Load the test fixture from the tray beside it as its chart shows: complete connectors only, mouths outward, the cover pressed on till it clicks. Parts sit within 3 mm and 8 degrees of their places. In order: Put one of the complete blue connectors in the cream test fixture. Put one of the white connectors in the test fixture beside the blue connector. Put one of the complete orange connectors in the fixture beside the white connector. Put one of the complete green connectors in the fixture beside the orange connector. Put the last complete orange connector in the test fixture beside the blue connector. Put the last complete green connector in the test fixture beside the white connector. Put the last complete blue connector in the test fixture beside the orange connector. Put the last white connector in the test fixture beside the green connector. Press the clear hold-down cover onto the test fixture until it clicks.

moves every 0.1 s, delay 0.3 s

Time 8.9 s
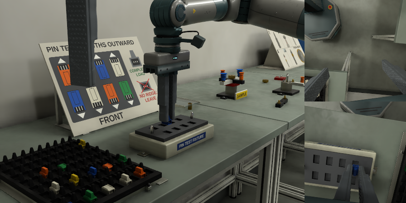C514 R507566471500600500434500425014e568493531 L472516322500600500453500412128e519454251

R501512500
R501509500
R502506500
hold
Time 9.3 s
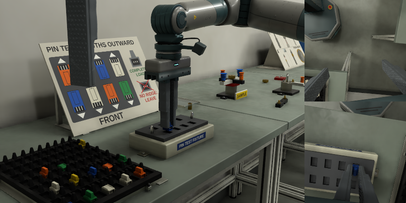C514 R508571471500600500434500425014e568496531 L472516322500600500453500412128e519454251

hold
hold
R501499500500500500500
hold
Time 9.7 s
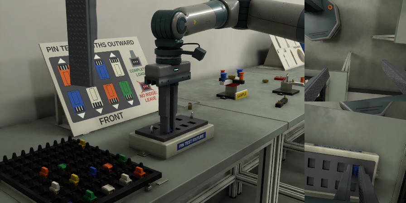C514 R508573471500600500434500425014e568497531 L472516322500600500453500412128e519454251

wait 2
R501500501500500500514
R501500501500500500509
hold
R501499500
hold
R502493500
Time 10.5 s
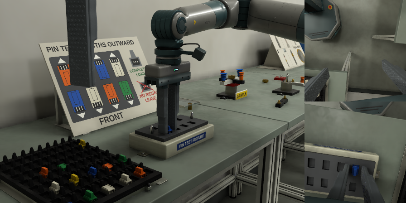C514 R508573471500600500434500425024e567497531 L472516322500600500453500412128e519454251

R502485499
R497476490
R491471476
R483473456
R477481440e450483463
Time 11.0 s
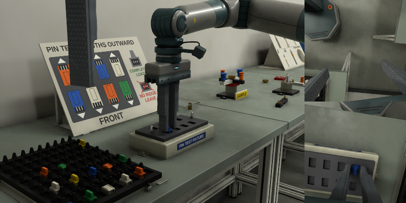C514 R508570471500600500434500425023e567495530 L472516322500600500453500412128e519454251

R473490431e443486454
R471497428500501500500e442491448
R472504428e444498445
R472509428e447504442
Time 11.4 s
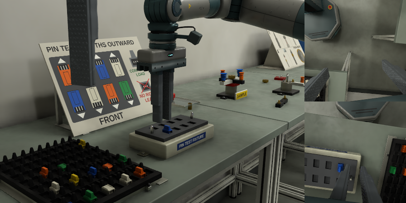C514 R501562455500600500434500425023e551489518 L472515322500600500453500412128e519454251

R475518433e454510446
R477526440
R484529458
R491527476
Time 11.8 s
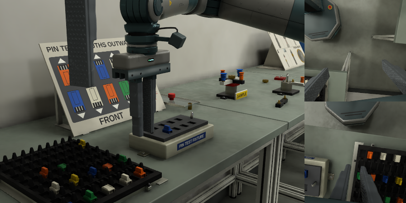C514 R491563432501600501433501426023e536488503 L472516322500600500453500412128e519454251

R497518491
hold
R501502500
hold
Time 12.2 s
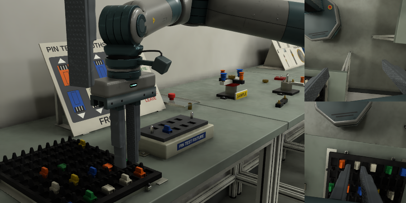C514 R484573415501600501433501426023e524494488 L472516322500600500453500412128e519454251

hold
R500505501
R500509502499499501500
R500513502
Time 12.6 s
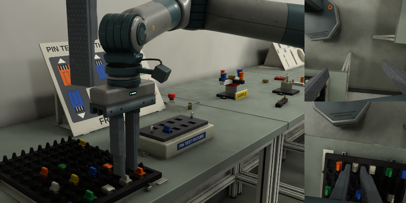C514 R484575414500600500433500426023e524495488 L472516322500600500453500412128e519454251

R501512501
R502510500
R501506500
hold
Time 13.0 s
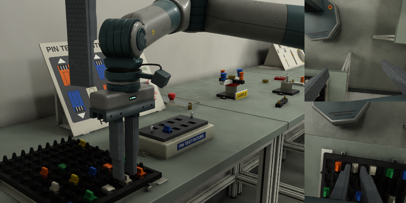C514 R484578414500600500434500425023e524497489 L472516322500600500453500412128e519454251

hold
hold
R502500500500500500485
hold
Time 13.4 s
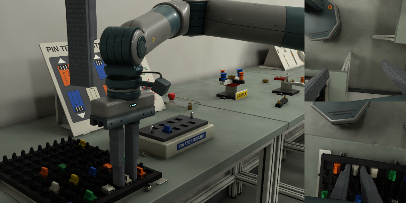C514 R484581414500600500434499425023e524499489 L472516322500600500453500412128e519454251

hold
hold
R501499500500500500494
hold
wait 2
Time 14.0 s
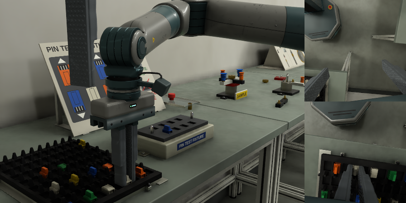C514 R484581414500600500434500425014e523499489 L472516322500600500453500412128e519454251

hold
R502491501
R502482502
R504468507
R508460515
R517459533
R524464549e534478541
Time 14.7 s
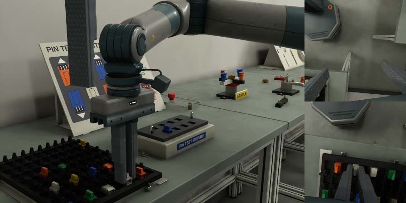C514 R484579414500600500434499425014e524498489 L472516322500600500453500412128e519454251

R530473562e543483550
R532480566
R533487568
R533492569
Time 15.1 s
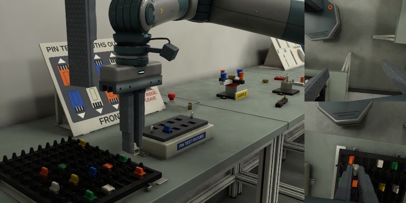C514 R488565424499600500434499425014e532490498 L472516322500600500453500412128e519454251

R534498569e557505546
R533502568
R532508565
R529513558
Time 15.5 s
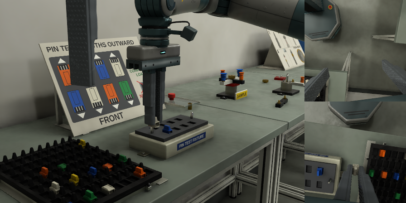C514 R501559451499600499434499425014e556488522 L472516322500600500453500412128e519454251

R521518542
R513519525
R506513511
hold
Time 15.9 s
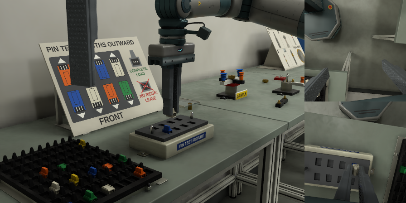C514 R511562472499600499434499425014e572492532 L472515322500600500453500412128e519454251

hold
hold
hold
hold
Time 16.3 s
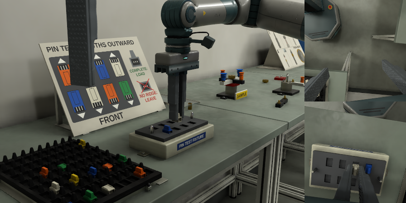C514 R514567478500600500434499425014e577496535 L472516322500600500453500412128e519454251

hold
R500500499
hold
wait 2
R501505501
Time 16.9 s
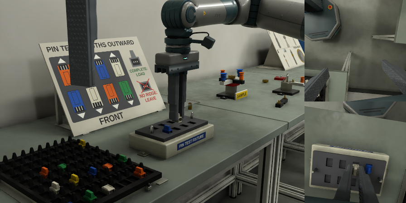C514 R514567478500600500434500425014e577496535 L472516322500600500453500412128e519454251

R501510502501501500500e498502500
R501514502
R501513501
R501511500
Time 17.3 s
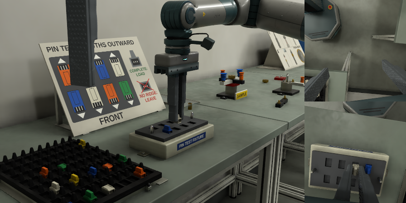C514 R514568478500600500434500425014e577496535 L472516322500600500453500412128e519454251

R501507500
hold
hold
hold
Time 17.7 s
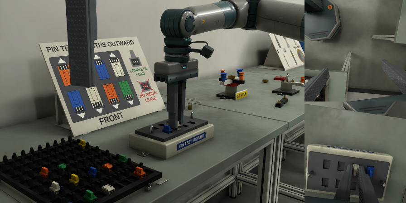C514 R513573478500600501433500426014e576498535 L472516322500600500453500412128e519454251

R502500500500500500514
R502500500500500500509
hold
R501499500
R501497500
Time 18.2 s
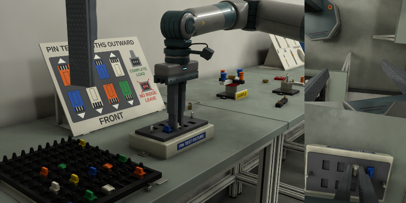C514 R513574478500600500433500426018e576499535 L472516322500600500453500412128e519454251

R501491500
R500482498
R496474488
R490469473
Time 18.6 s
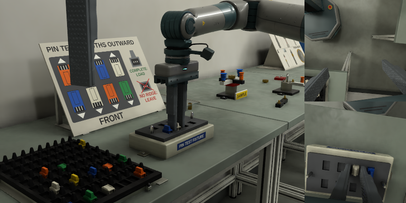C514 R514574478500600500433500426023e576499535 L472516322500600500453500412128e519454251

R483473454e459478475
R477482440e446482466
R473491431e439485458
R473497428e438491453
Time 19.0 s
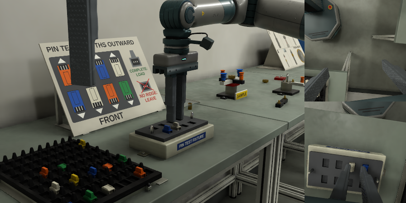C514 R511565473500600500433500426023e569492531 L472515322500600500453500412128e519454251

R473504428499499500500e441497451
R474510430e444503448
R477519435
R480526444
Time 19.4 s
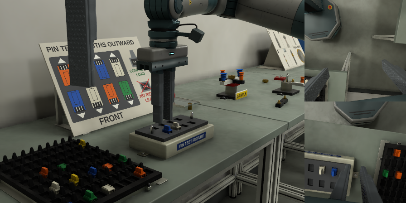C514 R503561451500600501433501426023e552488519 L472516322500600500453500412128e519454251

R487529462
R493526480
R498517494
hold
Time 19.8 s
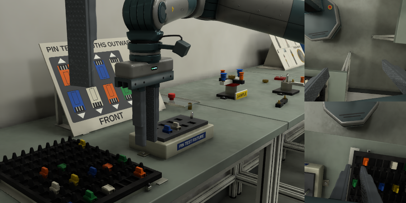C514 R493567427501600501434501425023e534490501 L472516322500600500453500412128e519454251

hold
R501499500
hold
hold
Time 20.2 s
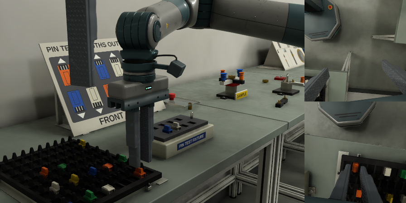C514 R491575422501600500434500425023e529495497 L472516322500600500453500412128e519454251

R500502501
R499505502
R500508502
R501510501
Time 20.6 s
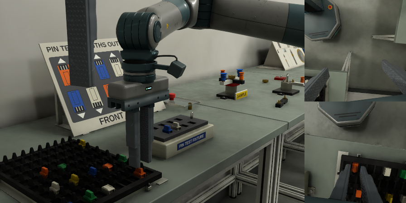C514 R491575422500600500434500425023e529495497 L472516322500600500453500412128e519454251

R501511501
R501510500
R501508500
R501505500
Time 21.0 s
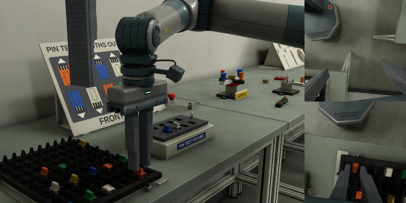C514 R491577423500600500434500425023e529497497 L472516322500600500453500412128e519454251

hold
hold
R501500501500500500485
hold
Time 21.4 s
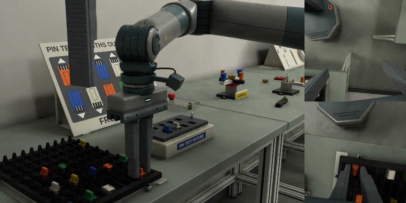C514 R491581422500600500434500425023e529499497 L472516322500600500453500412128e519454251

hold
hold
hold
R502499500500500501494
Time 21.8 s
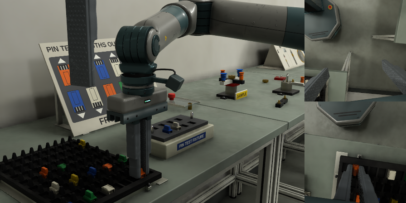C514 R491581423500600500434500425014e529499497 L472516322500600500453500412128e519454251

hold
hold
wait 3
R501491501
R501482502
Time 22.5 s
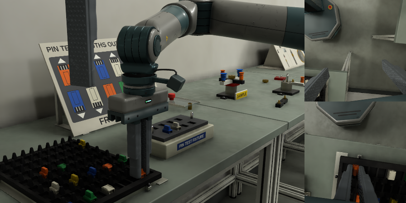C514 R491581422500600500434500425014e529499497 L472516322500600500453500412128e519454251

R504469506
R508461514e513476511
R515459531e526474526
R523463547500500499500e537479538
R529472560e547487547
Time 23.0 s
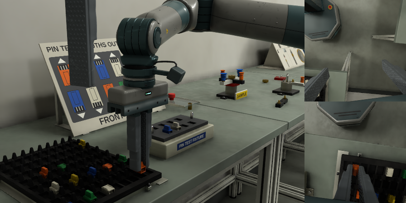C514 R491576423500600500434500425014e530496498 L472516322500600500453500412128e519454251

R532480565e552493548
R532487567e555500547
R533493567e558505545
R533498568e561508542
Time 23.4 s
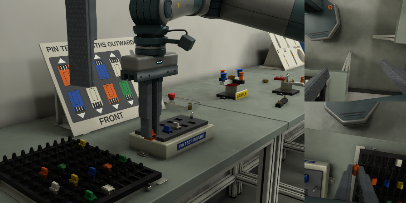C514 R498563438499600500434499425014e542488510 L472516322500600500453500412128e519454251

R533502568e563510538
R531508564e559514532
R527514556e551517525
R520518540e536517517
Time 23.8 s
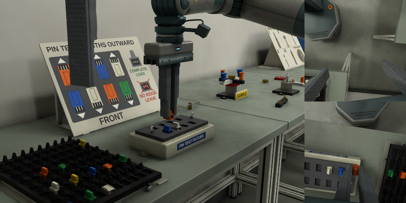C514 R509559462500600499434499425014e564489527 L472516322500600500453500412128e519454251

R512518524e521514510
R506512510e508508504
Re502502501
R501501500
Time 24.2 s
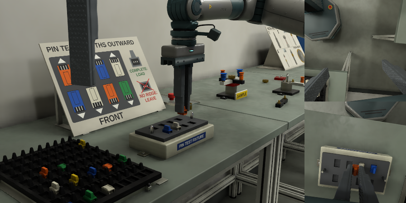C514 R519565483500600499434500425014e585496538 L472515322500600500453500412128e519454251

hold
hold
R501505500
R500510499499501501500
